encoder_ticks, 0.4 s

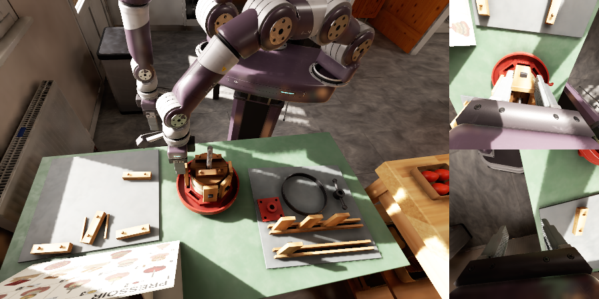R joints 54 8 76 91 2 4 16, 202 -384 132, 0 0 -100, 95 32 0, 70. L joints -49 62 12 61 0 46 157, 398 -207 183, -1 0 -100, -95 -31 1, 45. Torso joints 881. Base. Camera 744 -41 760, -60 -6 -80, -22 97 9
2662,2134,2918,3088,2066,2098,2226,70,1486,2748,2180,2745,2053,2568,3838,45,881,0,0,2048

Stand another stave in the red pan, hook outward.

2662,2135,2918,3087,2066,2098,2226,70,1486,2755,2184,2743,2053,2558,3838,35,881,0,0,2048
